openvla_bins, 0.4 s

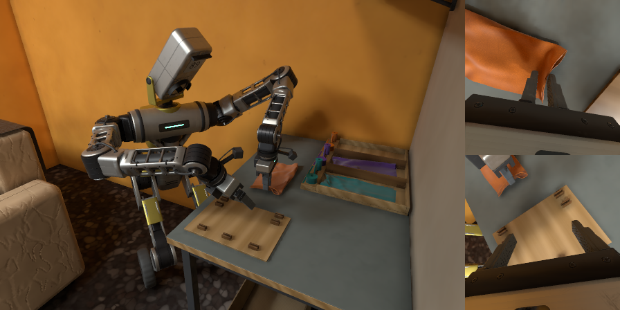R 17 121 829, 48 53 70, 64 33 -69, 100. L 126 109 1040, 5 85 53, -39 50 -77, 18. Base. Camera 1321, -1 -90 -44

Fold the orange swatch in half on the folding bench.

128 128 128 128 128 128 231 122 132 115 128 128 128 41 128 128 128
